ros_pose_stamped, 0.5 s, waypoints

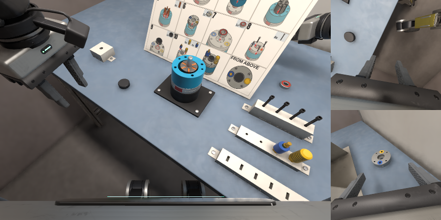R 632 -395 80, 75 44 -49, 51 -86 0, 110. L 313 199 123, 0 0 -100, -93 36 0, 50. Base. Head 0 57. Camera 110 0 364, 54 0 -84, 0 -100 0
right_pose: {position: {x: 0.6320, y: -0.3948, z: 0.0801}, orientation: {x: -0.833, y: -0.227, z: -0.487, w: 0.133}}
right_gripper: {position: 0.1100}
left_pose: {position: {x: 0.3129, y: 0.1991, z: 0.1226}, orientation: {x: 0.565, y: -0.825, z: 0.000, w: 0.001}}
left_gripper: {position: 0.0501}
base: {forward: 0.0000, left: 0.0000, turn_left: 0.000}
head: {pan: 0.000, tilt: 1.000}

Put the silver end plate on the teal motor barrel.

right_pose: {position: {x: 0.7066, y: -0.3282, z: 0.0396}, orientation: {x: -0.829, y: -0.236, z: -0.489, w: 0.138}}
left_pose: {position: {x: 0.3129, y: 0.1991, z: 0.1228}, orientation: {x: 0.565, y: -0.825, z: 0.000, w: 0.001}}
base: {forward: 0.0001, left: 0.0000, turn_left: 0.000}
head: {pan: 0.000, tilt: 0.998}
